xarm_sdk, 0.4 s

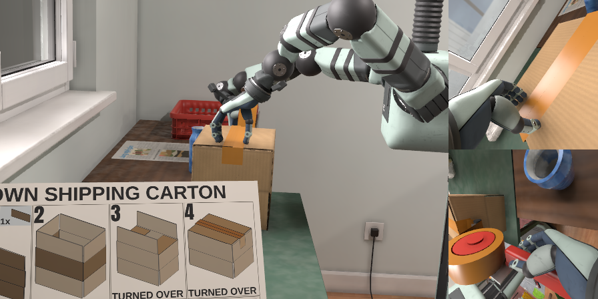R 495 -256 923, -67 74 11, 10 24 -97, 16, tips 14 23 105, 19 52 105, 4 51 105, -11 48 99. L 489 177 966, 0 0 -100, -100 9 0, 48, tips 11 -9 105, 18 -70 105, 3 -70 105, -10 -71 102. Base. Camera 314 1687 1274, 13 -97 -22, -99 -14 4
right.set_servo_cartesian([494.8, -255.5, 922.5, -83.5, -13.6, 40.5])
right.set_gripper_position(165)
right.move_thumb(14.4, 23.1, 104.7)
right.move_index(19.3, 52.2, 105.3)
right.move_middle(4.2, 50.6, 104.6)
right.move_ring(-10.5, 47.7, 99.5)
left.set_servo_cartesian([488.7, 177.3, 965.8, -179.9, 0.0, -95.0])
left.set_gripper_position(505)
left.move_thumb(11.1, -9.4, 104.6)
left.move_index(17.6, -70.2, 104.9)
left.move_middle(3.4, -69.6, 104.8)
left.move_ring(-10.4, -71.1, 102.3)
base.move(0.0, 0.0, 0.0)

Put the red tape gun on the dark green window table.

right.set_servo_cartesian([502.1, -270.6, 932.9, -88.7, -17.0, 40.6])
right.set_gripper_position(5)
right.move_thumb(16.2, 64.9, 81.5)
right.move_index(16.4, 28.8, 93.9)
right.move_middle(4.3, 41.8, 101.2)
right.move_ring(-9.8, 42.1, 97.1)
left.set_servo_cartesian([487.8, 177.8, 962.4, -180.0, 0.0, -94.9])
left.set_gripper_position(510)
left.move_thumb(12.8, -9.0, 104.9)
left.move_index(17.7, -70.3, 104.9)
left.move_middle(3.3, -70.0, 105.1)
left.move_ring(-10.4, -71.0, 102.3)
base.move(0.1, 0.0, 0.0)
